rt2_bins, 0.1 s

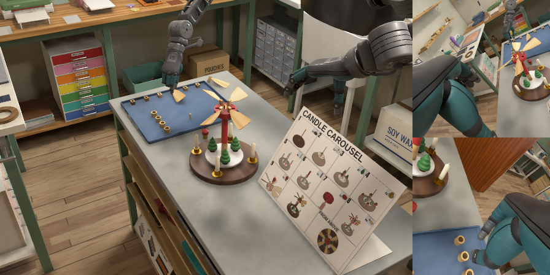R 459 -358 168, 7 -5 -100, 68 74 1, 9, tips 15 30 124, 15 64 125, 6 44 74, -10 40 66. L 400 344 461, 7 -16 -98, -40 90 -18, 96, tips 15 12 123, 21 -106 124, 4 -106 125, -13 -107 122. Base. Camera 1013 968 956, -38 -72 -58, -88 47 -1

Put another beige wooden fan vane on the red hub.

0 123 114 123 124 125 112 231 128 128 128 128 128 128 128 128 128 128 128 128 128 128 128 128 128 128 0 128 128 128 128 128 128 128 128 128 128 128 128 128 128 128
